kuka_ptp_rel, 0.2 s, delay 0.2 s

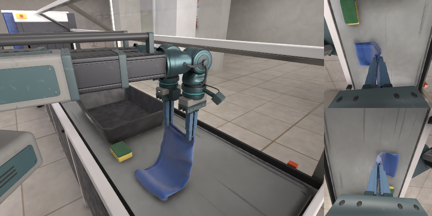R joints 56 79 76 0 -90 -102, 362 -632 199, 0 0 -100, -73 69 0, 5. L joints -61 208 212 0 -90 -72, 443 -553 200, 0 0 -100, 73 -69 0, 7. Torso joints 700. Camera -139 -611 529, 90 13 -42, 13 -99 -1

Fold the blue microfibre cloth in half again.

R: GRIP(5.3)
L: GRIP(5.5)
SET_torso({t1 -21.7})
